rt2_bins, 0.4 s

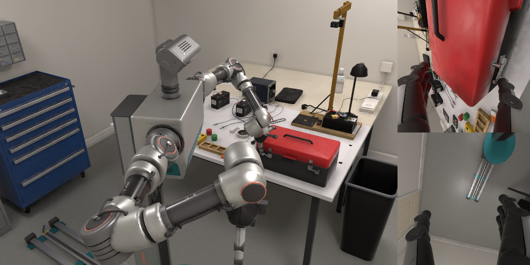R 358 -515 507, 0 0 -100, 0 100 0, 126, tips 0 -75 145, 23 74 147, 0 74 147, -23 74 147. L 397 552 179, 29 68 -67, -26 -62 -74, 126, tips 0 77 144, 23 -74 147, 0 -74 147, -23 -74 147. Base. Camera 410 -1140 1167, -20 85 -49, 98 20 -5

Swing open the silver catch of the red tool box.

0 128 128 128 128 128 128 0 128 128 128 128 128 128 128 128 128 128 128 128 125 126 118 128 128 128 0 128 128 128 128 128 128 128 128 128 128 128 128 128 128 128
